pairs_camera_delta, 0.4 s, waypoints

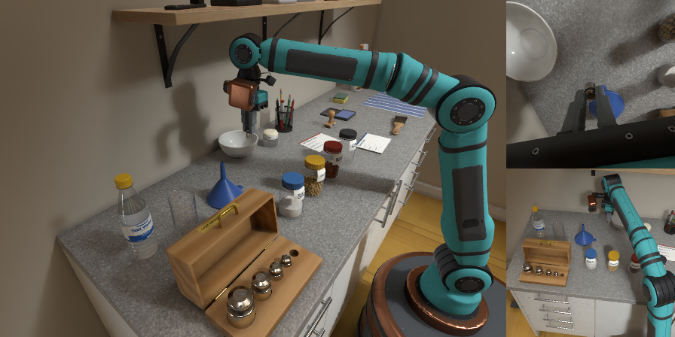R -12 -125 866, 1 85 53, 78 33 -54, 15. Camera 530, -1 -85 -53

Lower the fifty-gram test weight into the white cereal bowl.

position x=-42 y=-24 z=+134 rotation rx=+0.4 ry=+0.0 rz=+0.0 grip=-15
